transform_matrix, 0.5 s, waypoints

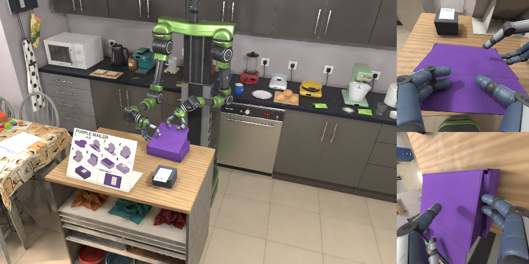R 560 -103 115, 4 60 -80, -6 -80 -60, 74, tips 0 -49 146, 12 42 146, -12 42 146. L 474 8 154, 79 -6 -61, -8 -100 0, 40, tips 0 29 130, 12 -28 131, -12 -28 130. Base. Camera 2192 638 1249, -82 -22 -52, -28 96 4
right matrix: 0.997 -0.057 0.044 0.560 -0.072 -0.796 0.600 -0.103 0.001 -0.602 -0.798 0.115; gripper: 0.074; thumb: 0.000 -0.049 0.146; index: 0.012 0.042 0.146; middle: -0.012 0.042 0.146
left matrix: 0.612 -0.077 0.787 0.474 -0.049 -0.997 -0.059 0.008 0.789 -0.003 -0.614 0.154; gripper: 0.040; thumb: 0.000 0.029 0.130; index: 0.012 -0.028 0.131; middle: -0.012 -0.028 0.130
base: 0.000 0.000 0.000

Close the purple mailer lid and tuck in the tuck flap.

right matrix: 0.997 -0.060 0.041 0.560 -0.073 -0.818 0.570 -0.099 0.000 -0.572 -0.821 0.107; gripper: 0.087; index: 0.012 0.055 0.147; middle: -0.012 0.055 0.147
left matrix: 0.596 -0.076 0.799 0.479 -0.046 -0.997 -0.060 0.007 0.801 -0.001 -0.598 0.146; middle: -0.012 -0.029 0.131
